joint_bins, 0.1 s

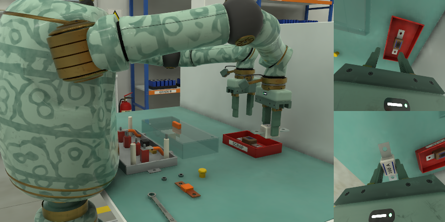R joints 113 10 -119 68 138 -84 72, 585 -72 134, 1 0 -100, -5 100 0, 33. L joints 90 21 -77 71 118 -118 14, 592 134 136, 1 0 -100, 96 28 1, 50. Torso joints 285. Base. Camera 117 -886 392, 19 96 -22, 98 -20 0

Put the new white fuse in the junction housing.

131 130 128 132 129 127 130 54 130 129 127 131 130 127 131 116 128 128 128 128
